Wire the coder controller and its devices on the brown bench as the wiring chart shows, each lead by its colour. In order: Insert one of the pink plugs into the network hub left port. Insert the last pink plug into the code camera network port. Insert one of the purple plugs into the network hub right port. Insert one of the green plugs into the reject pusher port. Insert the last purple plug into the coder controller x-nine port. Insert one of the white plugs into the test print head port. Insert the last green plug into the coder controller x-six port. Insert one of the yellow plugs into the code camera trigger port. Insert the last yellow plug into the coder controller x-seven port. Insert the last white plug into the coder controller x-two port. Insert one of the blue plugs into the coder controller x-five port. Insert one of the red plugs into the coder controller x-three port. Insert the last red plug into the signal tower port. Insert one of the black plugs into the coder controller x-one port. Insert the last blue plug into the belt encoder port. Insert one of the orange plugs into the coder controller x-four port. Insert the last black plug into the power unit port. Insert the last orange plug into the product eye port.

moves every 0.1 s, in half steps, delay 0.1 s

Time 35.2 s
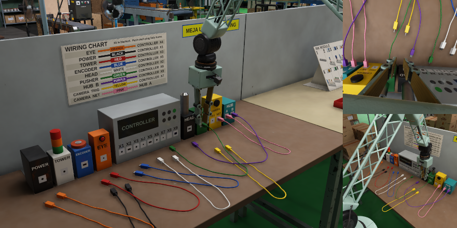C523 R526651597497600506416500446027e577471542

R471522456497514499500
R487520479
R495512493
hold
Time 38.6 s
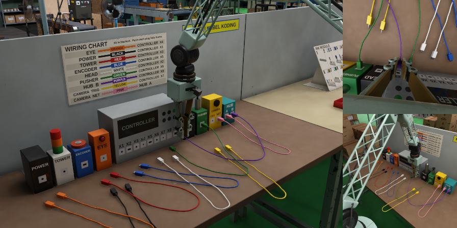C523 R507659582497600504422500438015e562479535

R495502504
hold
hold
hold
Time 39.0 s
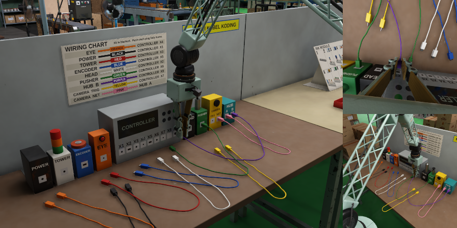C523 R506660583497600504422500438015e562480536

R499500503
R497500508
R493502509
R493502509
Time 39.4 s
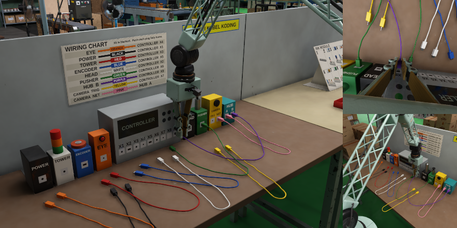C523 R505660584497600504422500438015e562480536

R493500509
R493498509
R492500512
R492500512
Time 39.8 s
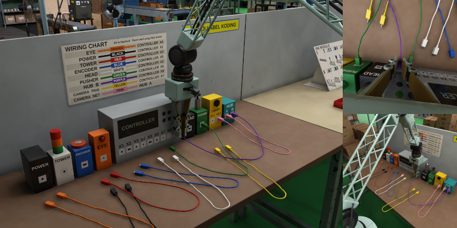C523 R504660586497600504422500438015e562481537

R490500513
R488500514
R488500514
hold
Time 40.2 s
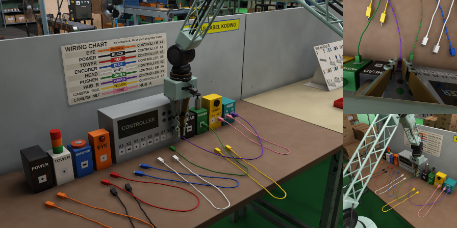C523 R503660587498600503422500438015e561483538

hold
hold
R497500503
R500500500503500501514
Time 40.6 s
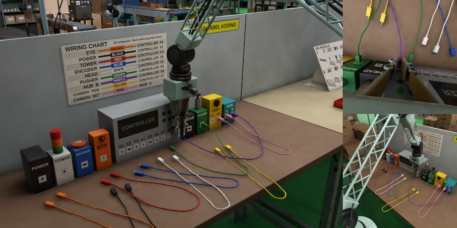C523 R503660587498600503422500438015e561483538

R500500500503500501508
hold
hold
R502498499
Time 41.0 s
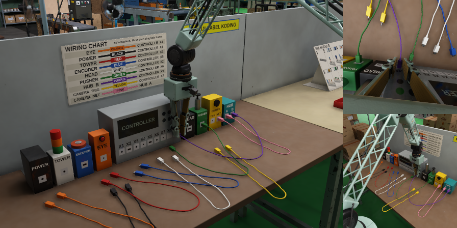C523 R503660587497600504422500438023e561482537

R503480497500502500500
R502462488500504500504
R497456462500504500500
R493466431500506500500
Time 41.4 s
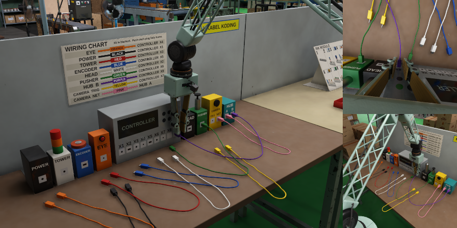C523 R503654585497600505421500439023e563479535

R485482408500508500500
R482494401499508498500
R482504406499508498500
R484508416497508499500
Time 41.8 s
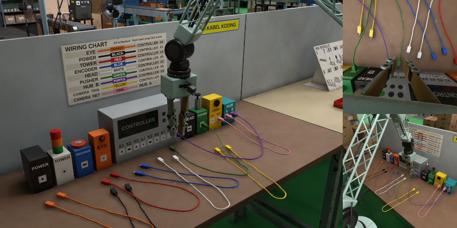C523 R501651569497600505418500443027e561472524

R490514439497508499500
R496520469497508499500
R498516490
R499508498
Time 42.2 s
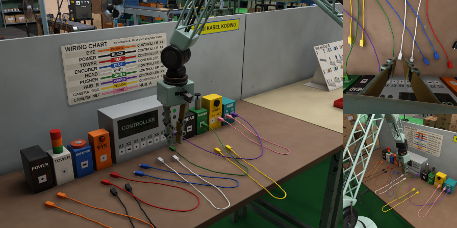C523 R498654555498600506414501449027e557471516

hold
R501502502
hold
hold
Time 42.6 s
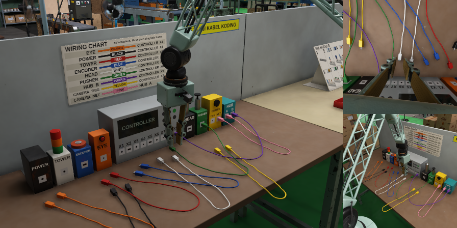C523 R498655555498600505414501449027e556472517

R505522491
R511546485
R511562485
R509560490
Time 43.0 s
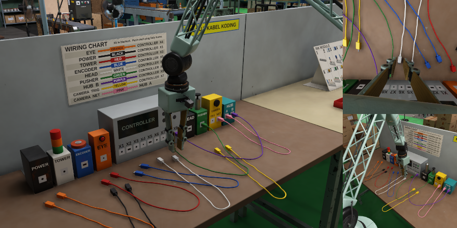C523 R499660554498600505414500449027e554475518

R504548494
R501532497
R500512500
R500502500
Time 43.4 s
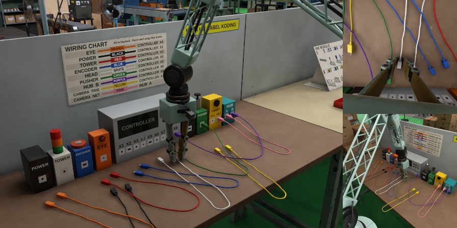C523 R500671552498600505414501449027e550482520

hold
R500500500500500500473
hold
hold
hold
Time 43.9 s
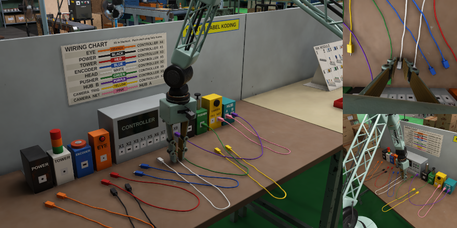C523 R500671552498600505414500449017e550482520

hold
hold
R500480500
R500458500
R503428501500498500500
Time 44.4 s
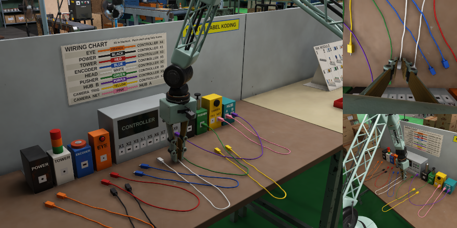C523 R500670552497600505414500449015e550481520

R506414508497496499500
R516412528497494499500
R526426552499494498500
R539456573499494498500
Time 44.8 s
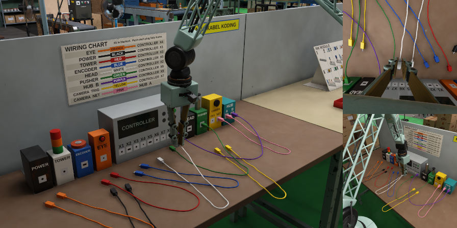C523 R502652555497600505416500446015e559469517

R547480587499494498500
R552496593
R552500593502496499500
R551506591502494499500
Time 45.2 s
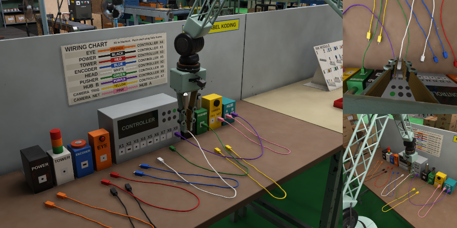C523 R511646572497600503418499443015e569466526

R548514588502494499500
R537534573504494498500
R525548555504496498500
R511554532
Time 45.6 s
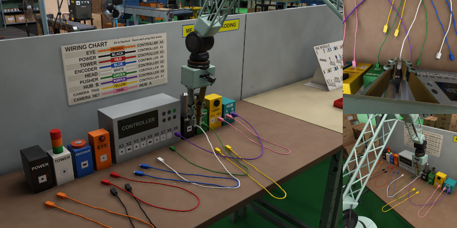C523 R521649590496600502421498439015e575470539

R504546514504498500500
R496528506504498500500
R492514508
R492506508
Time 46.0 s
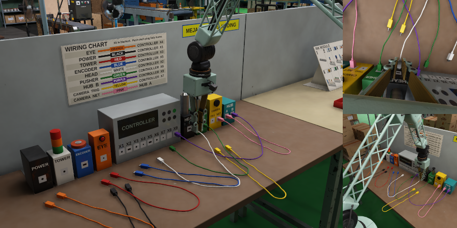C523 R522659595497600504422500438015e572477544

R494504507
R495502504
hold
hold
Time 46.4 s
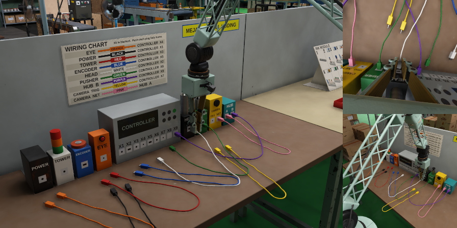C523 R521660596497600504422500438015e572479545

hold
R499500503
R496500506
R494502507
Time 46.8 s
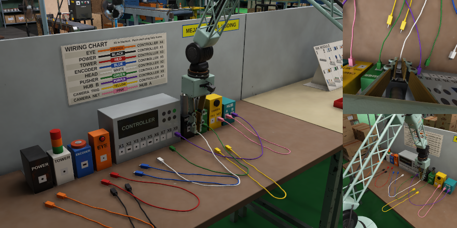C523 R521660596497600504422500438015e572479545

R494502507
R493500509
R493498509
R493500509
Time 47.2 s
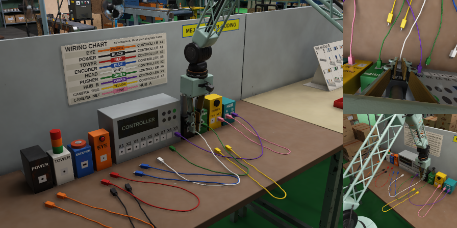C523 R520660598497600504422500438015e571480545

R491500510
R490500513
R488500514
R490500513
